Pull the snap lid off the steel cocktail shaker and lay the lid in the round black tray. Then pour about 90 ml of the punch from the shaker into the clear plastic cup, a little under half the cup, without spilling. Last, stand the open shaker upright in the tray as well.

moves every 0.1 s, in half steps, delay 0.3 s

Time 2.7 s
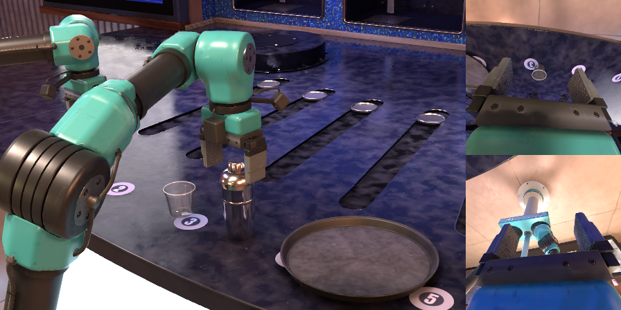C522 R494620516500600500569500427094 L413626606500600501431499572094

hold
L503502501
L505504502497496499500
L508508502494492497500
L514512501489488497500
L522518502485482494500
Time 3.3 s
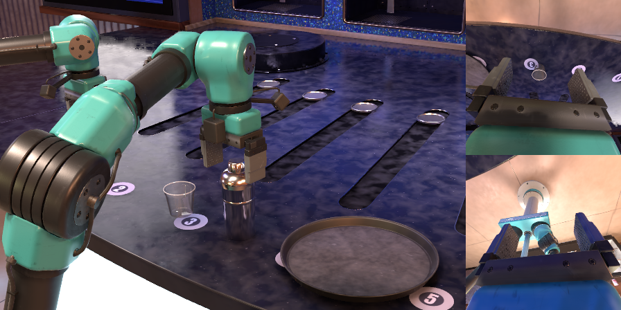C522 R494620516500600500569500427094 L413626606500600501431499572094

L527524503482478492500
R499500503 L531526506479476491500
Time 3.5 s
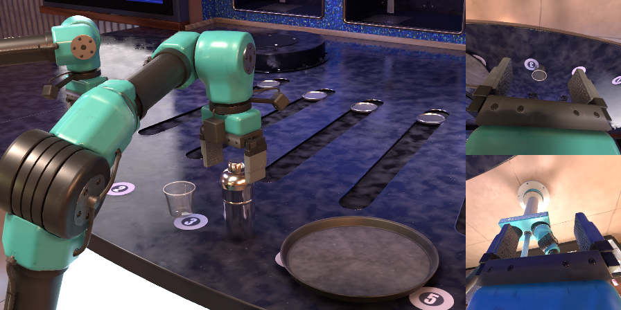C522 R494620516500600500569500427094 L414627606501600499429502570094

R501502506 L535526506477474492500
R501504513502500499500 L535526506476472490500
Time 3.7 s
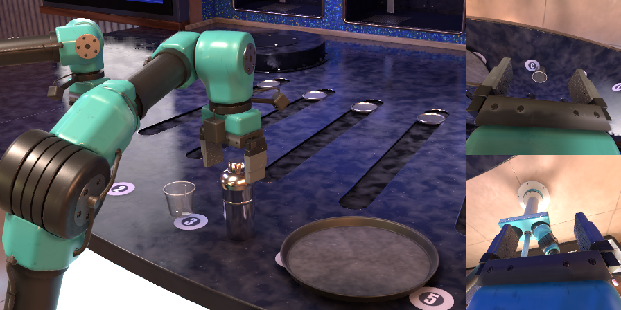C522 R494620516500600500569500427094 L417629607503600493425507565094

R500506521503500496500 L535526506476472490500
R499508528503500496500 L533526507476472490500
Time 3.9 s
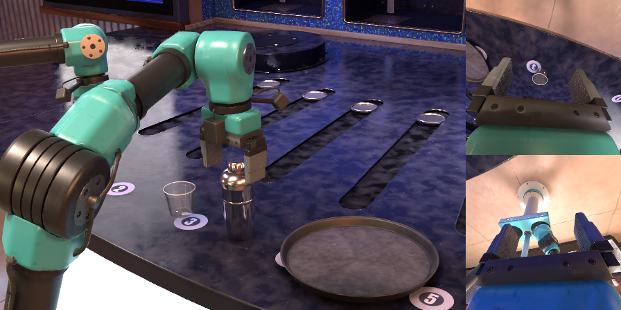C522 R494620517500600500569500427094 L420632607507599486419514558094

R501510534503502496500 L535526506478472489500
R498512542506502494500 L533526507478472489500
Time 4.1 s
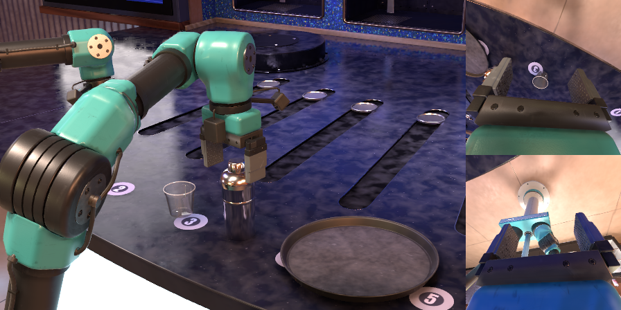C522 R494620518501600500569500427094 L424634608513597478414522547094

R499516551507500492500 L536528507477472492500
R499518560507500492500 L536526507476472490500
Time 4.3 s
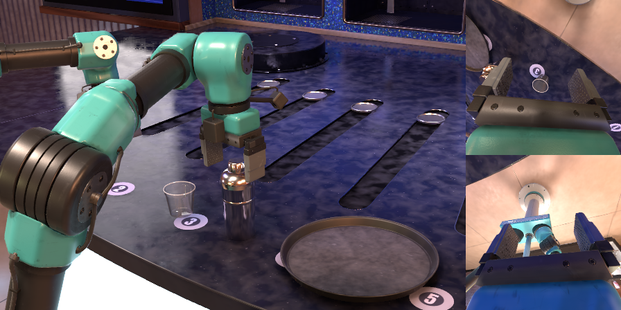C522 R494621521502600501569499428094 L428637609519594471411528536094

R500518566507502492500 L538524506476474490500
R499516569509502491500 L534524508476472490500
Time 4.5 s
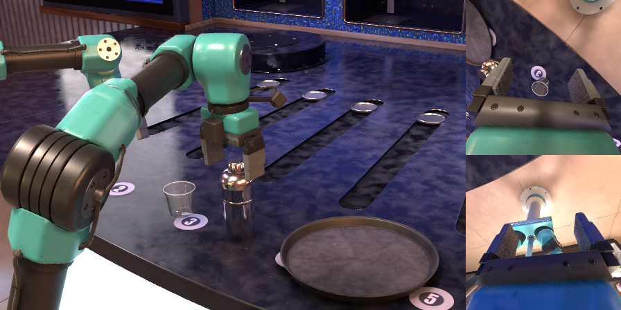C522 R493622525504600503568499427094 L431640609525591466409534523094

R498518570509502491500 L534526508478472489500
R498518570509502491500 L532528508478472489500
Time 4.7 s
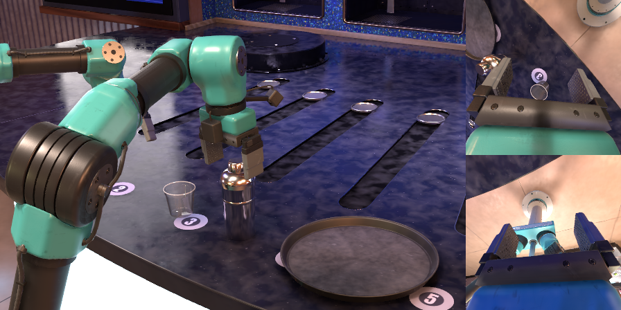C522 R493624532507600505568499427094 L435643610532586461408539510094

R498520570509502491500 L534526508476472490500
R497520568509502491500 L533524509477472492500
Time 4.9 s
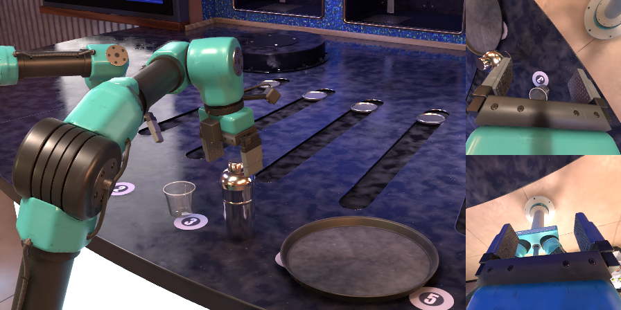C522 R493626539511599508568499426094 L439646611539581458409542497094

R498520567509502491500 L534526508477472492500
R500520566507500492500 L533528509476474490500
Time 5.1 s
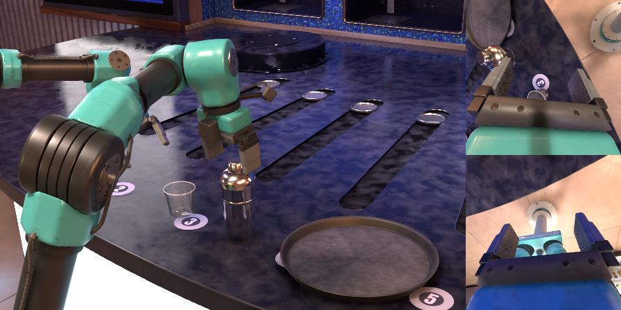C522 R493628547514598511567499426094 L443649612547576456412545484094

R501520568507500492500 L533526509478474489500
R498520572509502491500 L533528509478472489500
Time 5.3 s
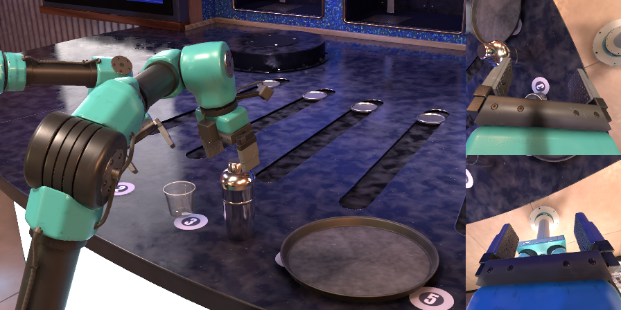C522 R492630555518598514566498425094 L447651613554571455416546471094

R498518570509502491500 L532530508476472490500
R497518568509502491500 L532530508476472490500
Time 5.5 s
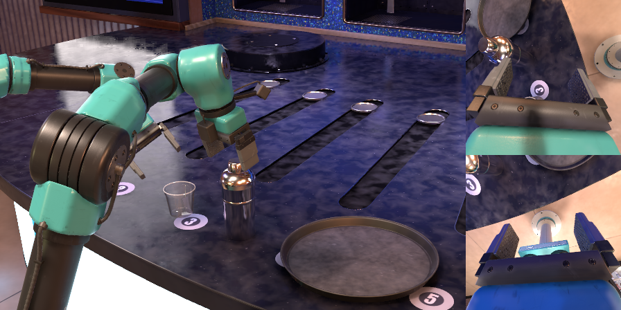C522 R492632562521597516566498425094 L450654614561565454421545459094

R498518567509502491500 L532530508476472490500
R498520567509500491500 L530532509477472492500
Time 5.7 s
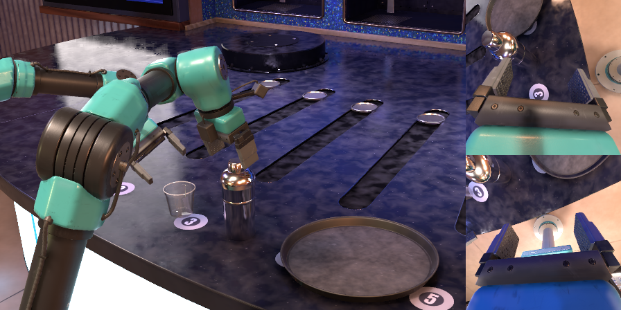C522 R492635570524595519565498424094 L454657615568558456428545447094

R498520570509500491500 L530532509477472492500
R499518569509502491500 L529530507478472489500
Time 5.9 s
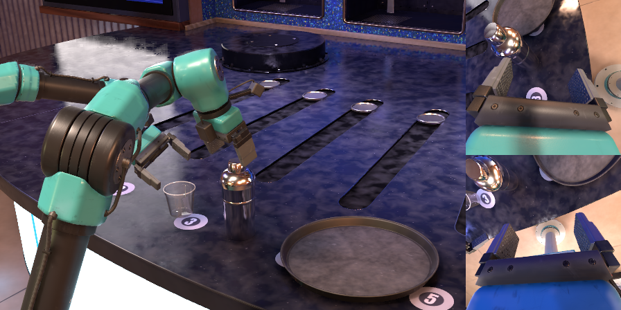C522 R492636577527594521565498424094 L457661616575552459436542436094

R501518568509502491492 L526532506478472489500
R500518566509502491500 L525532504476472490500
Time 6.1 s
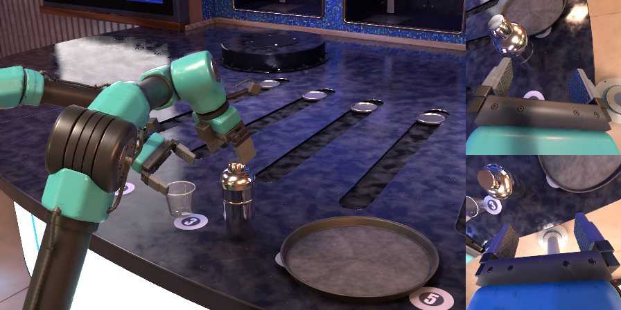C522 R492639585530592524564498424094 L461664617581546463444537426094

R497520565509502491488 L526534506476472490500
R497520565509500491500 L525536509476472490500
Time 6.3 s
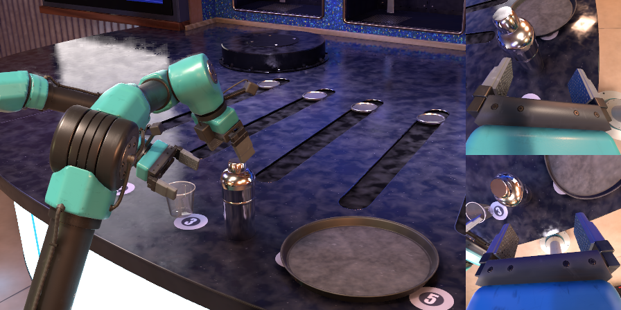C522 R492641592534590526564499423094 L464668618586540468454533417094

R496516559507500492492 L523534505479474491500
R497514552508502493500 L523536505479474491500
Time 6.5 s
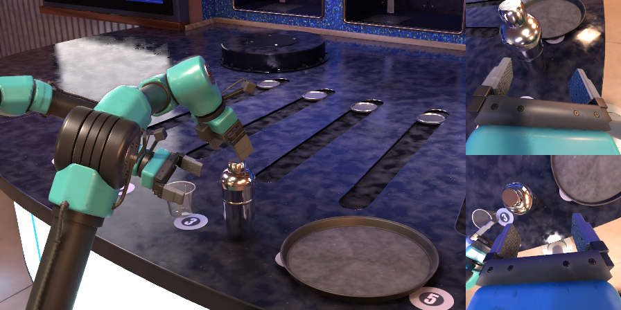C522 R492642599537588529563499422086 L467671618590534474464527411094

R497512545506502494491 L522532506479474491500
R499508535504500495500 L519528505480478493500
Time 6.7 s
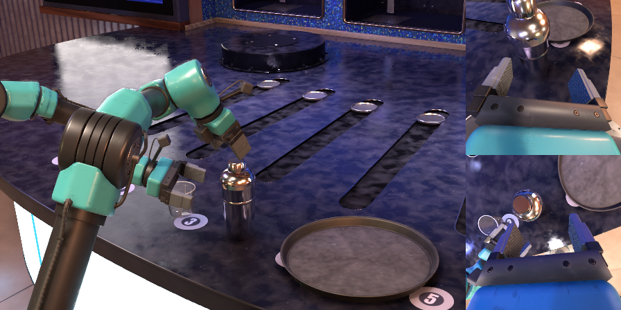C522 R491645607540586531563499422078 L470675619594529481475520405094

R499508528504500495500 L514522504484482493500
R501504518 L511516503490486494500
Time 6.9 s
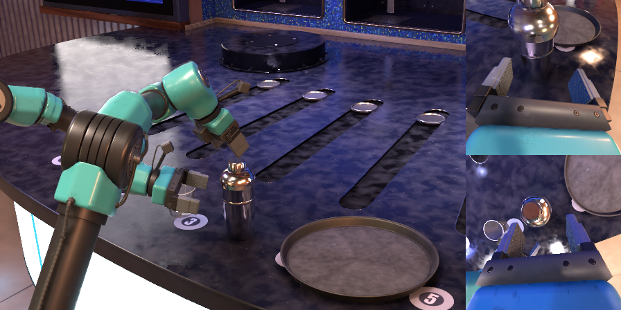C522 R491646613542584533562499422070 L472679620596524489485512402094

R501504513 L508512502494492497500
R499502507 L504508500496496497500
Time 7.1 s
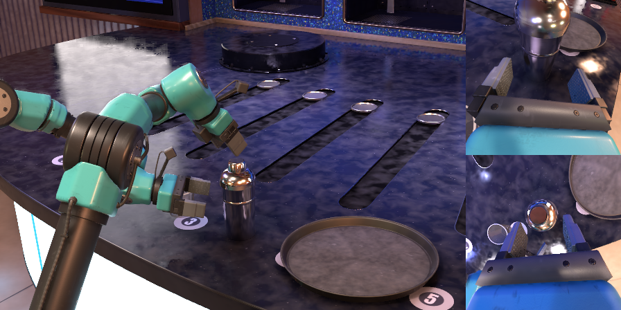C522 R491648617544583534562499422061 L474682621598521495494505400094

hold
R500500500
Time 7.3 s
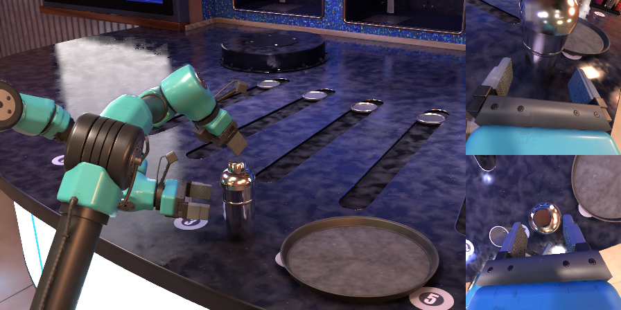C522 R491648619545582535562500421061 L476684621598519500500501400094

hold
hold
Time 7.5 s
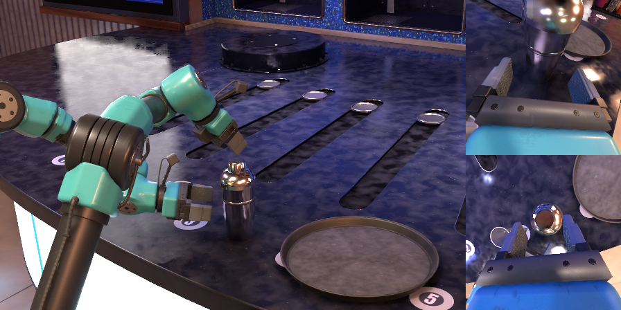C522 R491648620545582535562500421061 L476685621598518501501500400094

R503502501 L504500500
R504504503 L510502501
R508512507 L522506499
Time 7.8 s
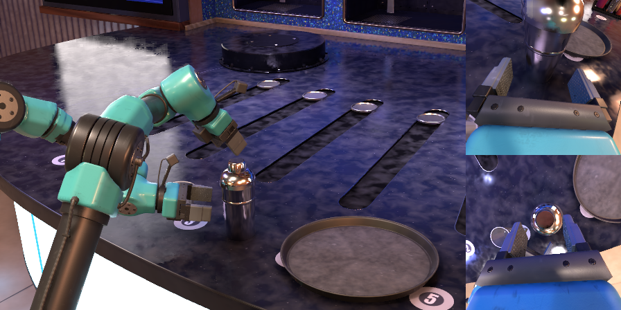C522 R491648620545582535562500421061 L476685621598518502502500400094

R511518512 L536510499
R514528513 L548510501
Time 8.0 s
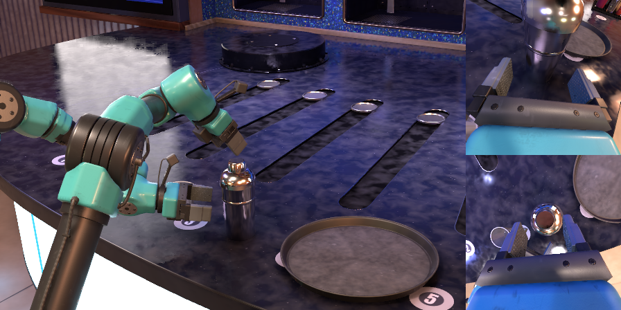C522 R491648620545582535562500421061 L476685621598518502502500400094

R513532511 L557508500
R514530508 L555506500
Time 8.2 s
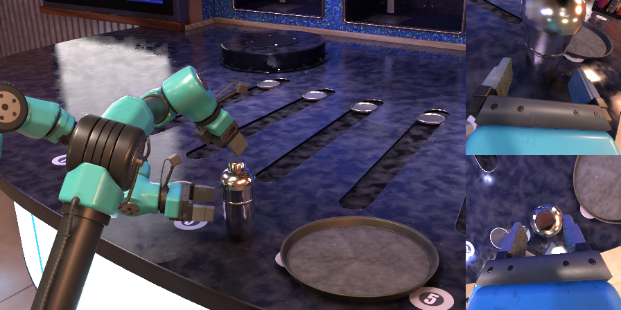C522 R491649621545582535562500421061 L479686621598518501502500400094

R510526506 L544504501
R505522504 L530502501
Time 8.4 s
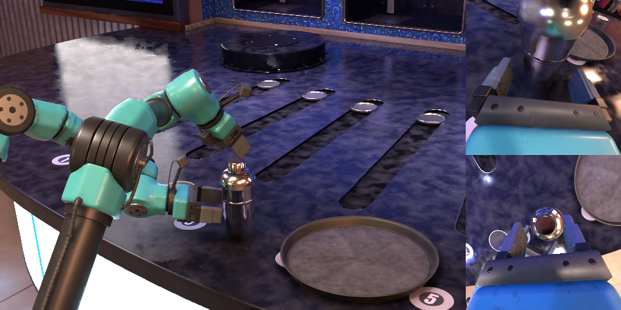C522 R493652622545582535562500421061 L484687621598518501502500400094

R505520504500500500493 L522500499500500500471
R502516504 L512500500
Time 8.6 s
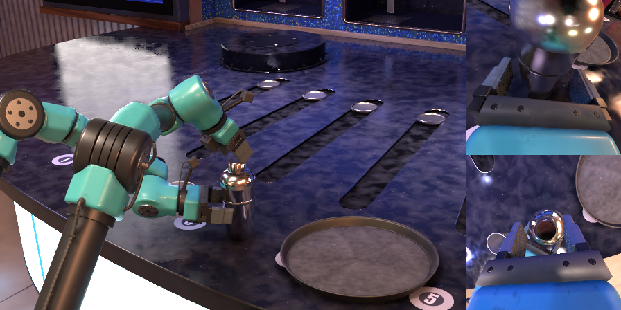C522 R495656623545582535562500421061 L490688621598518501501499400094

R501512502
R501508502
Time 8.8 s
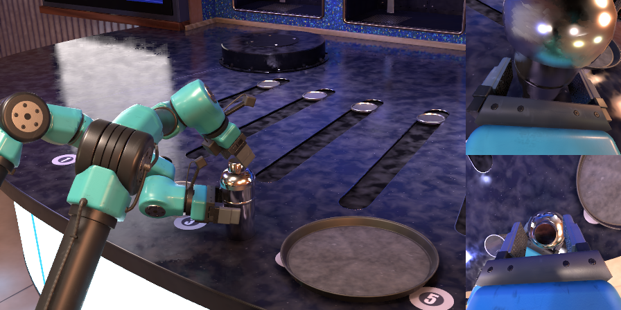C522 R495658623545582535562500421061 L494688621598518501501500400094

hold
hold
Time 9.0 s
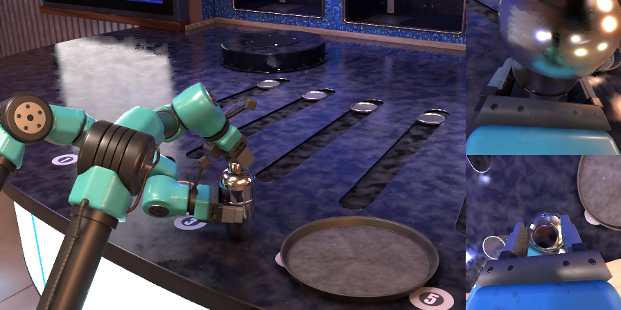C522 R495660624545582535562500421054 L495688621598518501501499400080

R500498500502500499476
hold
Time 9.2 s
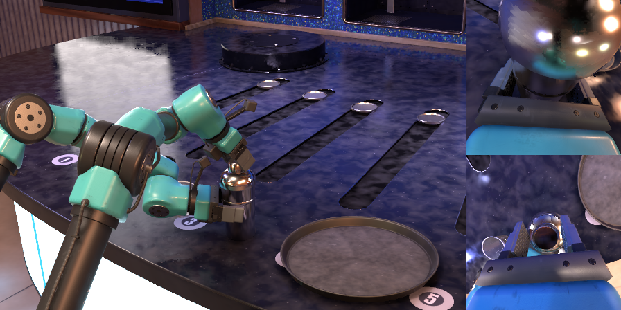C522 R496661624545582535562500421054 L495688621598518501501499400079

hold
R500500500
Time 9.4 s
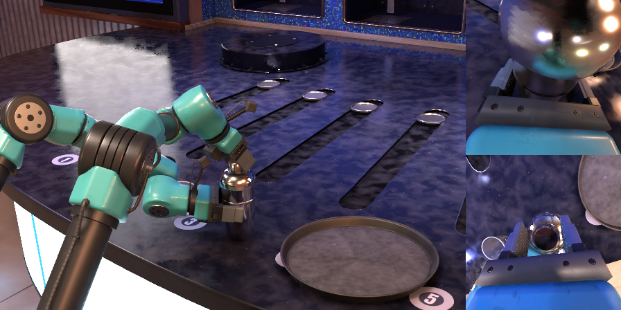C522 R496661624545582535562500421054 L495688621598518501501499400079

hold
hold
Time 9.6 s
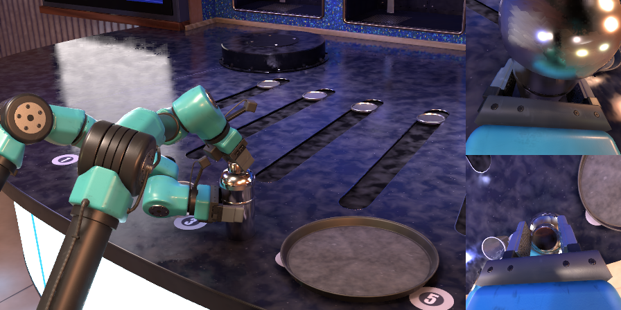C522 R496661624545582536562500421043 L495688621598517501502499400079

hold
R500496500
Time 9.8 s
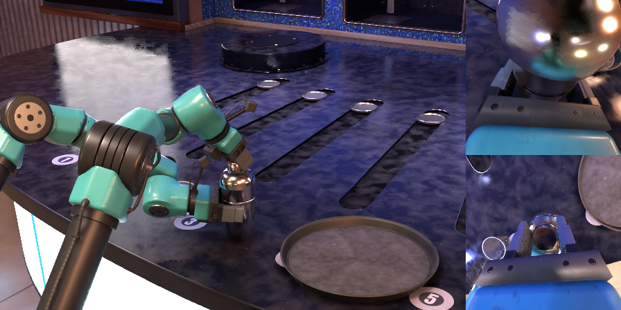C522 R496661624545582536562500421042 L495688621598518501502499400079

R500490500
R498484501
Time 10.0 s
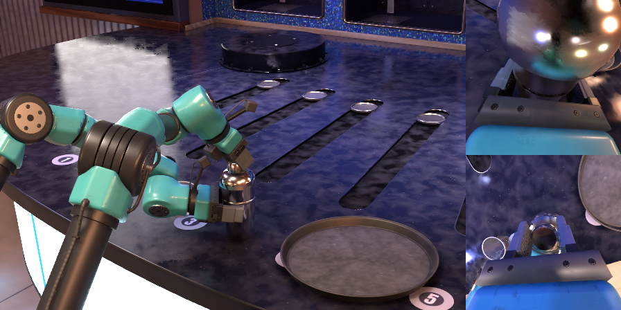C522 R496661624545582536562500421042 L495688621598518501502499400079

R498478501
R500482500
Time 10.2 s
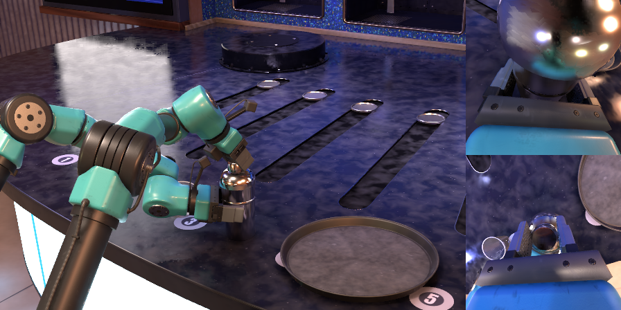C522 R496661624545582536562500421042 L495688621598518501501499400079

R504482500
R506484499
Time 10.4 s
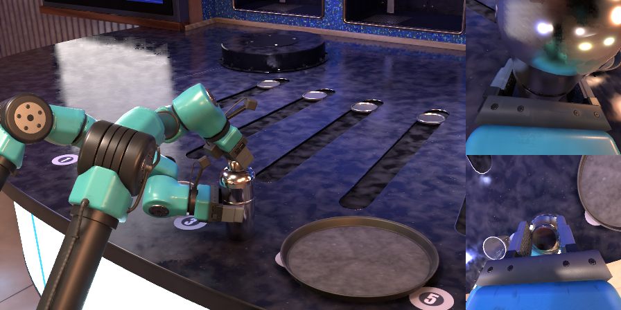C522 R496659624545582536562500421042 L495688621598518501501499400079

R506488499
hold
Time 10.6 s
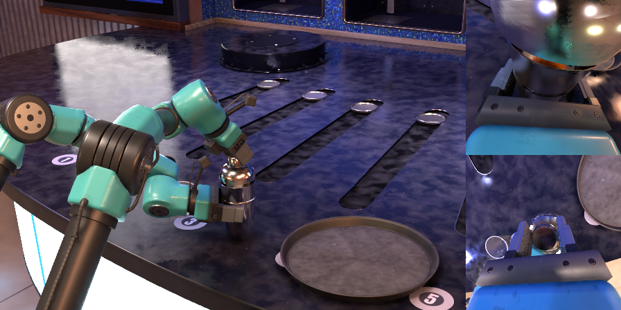C522 R496657624545582536562500421042 L495688621598518501501499400079

hold
hold
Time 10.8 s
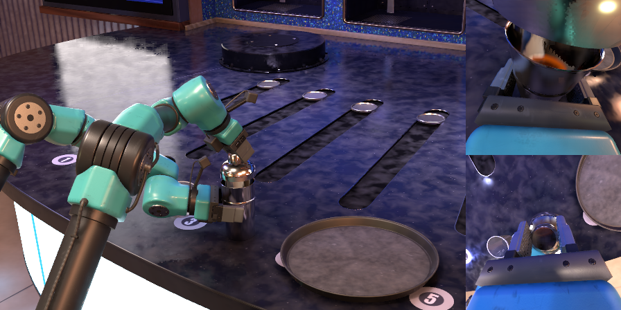C522 R496655624545582536562500421042 L495688621598518501501499400079

R506498499
R516496496
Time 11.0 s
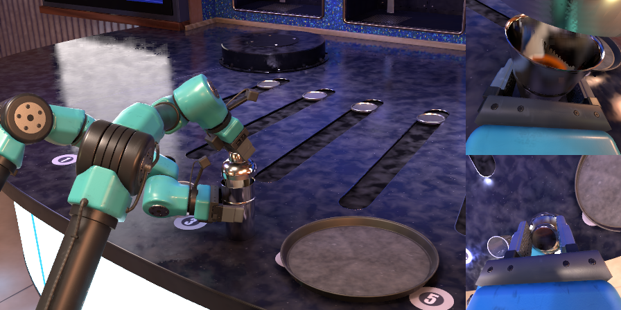C522 R497654624545582536562500421042 L495688621598518501501499400079

R532494492
R547494486
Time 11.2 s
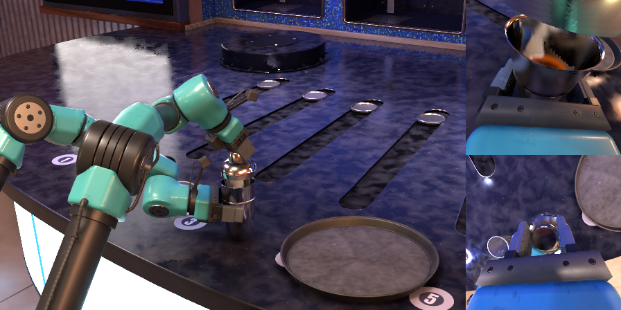C522 R497655624545582536562500421042 L495688621598518501501499400079

R565494480
R575492479
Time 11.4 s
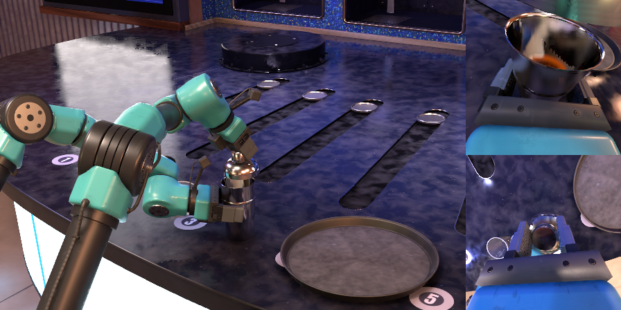C522 R499654623545582536562500421042 L495688621598518501501499400079

R589502476
R593514474
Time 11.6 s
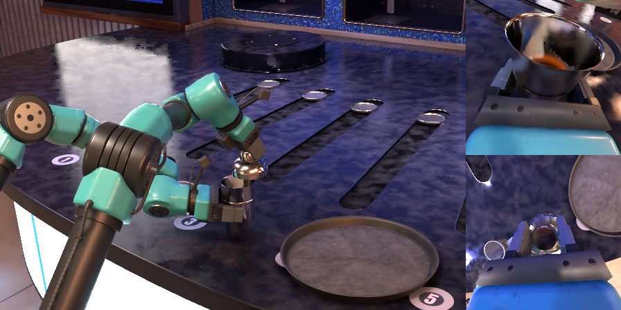C522 R505653622545582536562500421042 L495688621598518501501499400079

R595530473
R591540475499500498500
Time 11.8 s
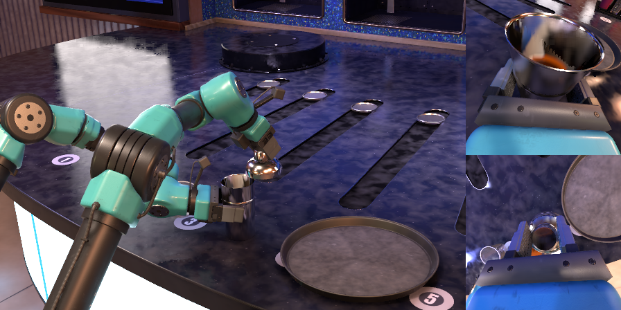C522 R514653619545582536562500421042 L495688621598518501502499400079

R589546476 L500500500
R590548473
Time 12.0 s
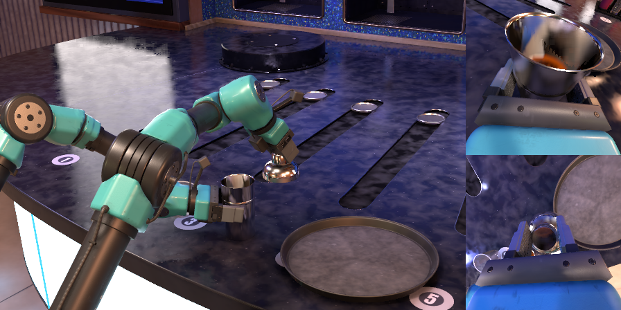C522 R524655616545582536562500421042 L495688621598518501502499400079

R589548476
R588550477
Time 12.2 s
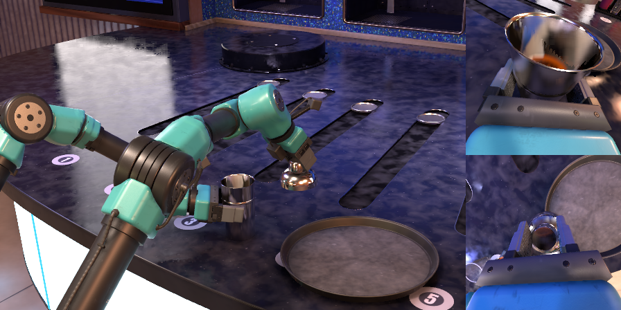C522 R534660614545582535562499421042 L495688621598518501502499400079

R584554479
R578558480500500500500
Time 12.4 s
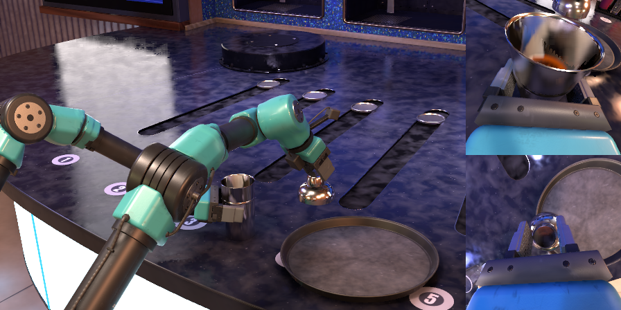C522 R544665611545582535562499421032 L495688621598518501502499400079

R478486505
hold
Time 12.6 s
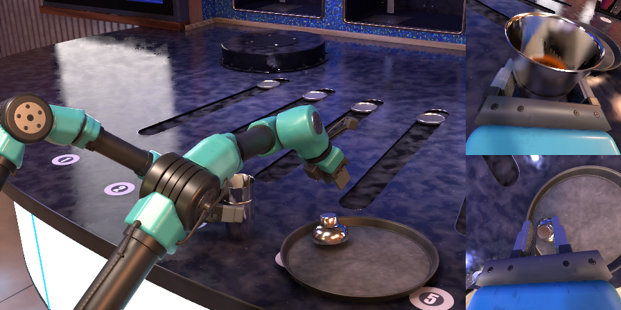C522 R553671609545582535562499421030 L495688621598518501502499400079

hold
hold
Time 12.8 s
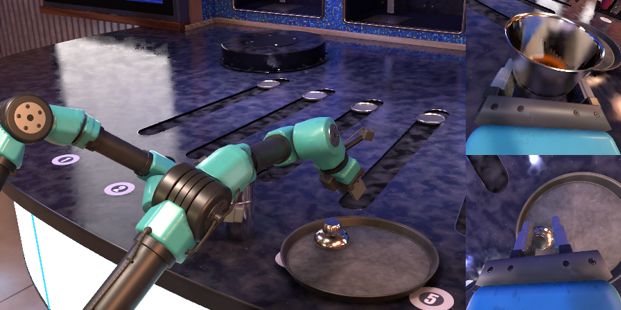C522 R560676607545582535562500421030 L495688621598518501502499400079

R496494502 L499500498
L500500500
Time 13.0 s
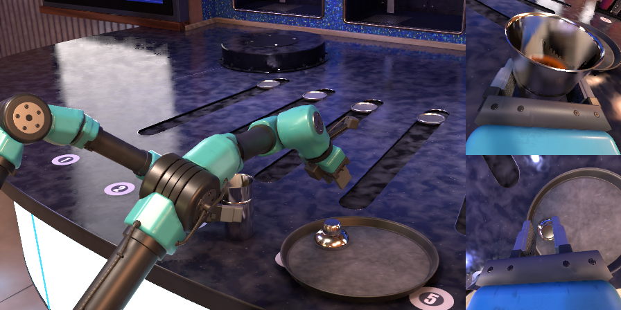C522 R553670609545582535562499422030 L495688622598518502502500400079

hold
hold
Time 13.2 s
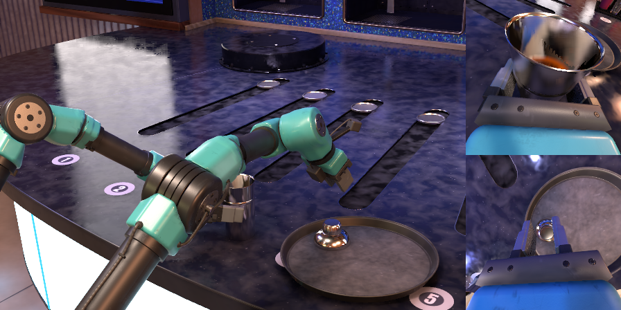C522 R553670609545582535562499421030 L495688621598518501502499400079

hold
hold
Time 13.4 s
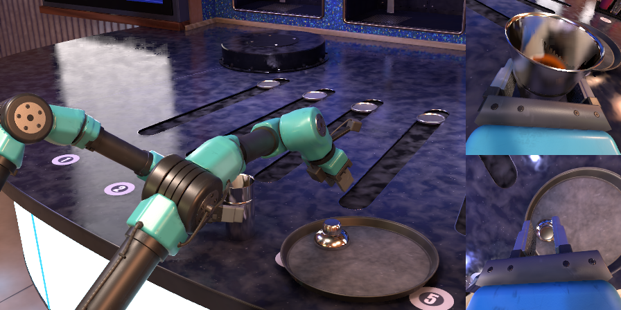C522 R553670609545582535562499421030 L495688621598518501502499400079

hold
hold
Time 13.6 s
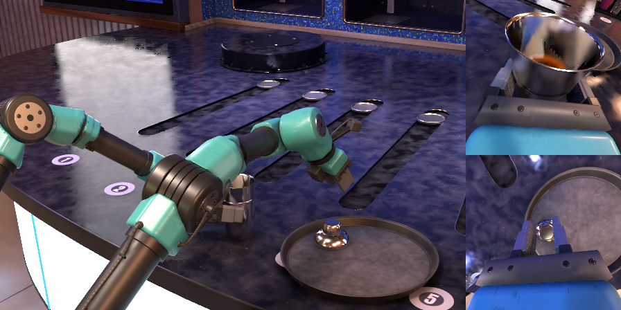C522 R553670609545582535562499421030 L495688621598518501501499400079

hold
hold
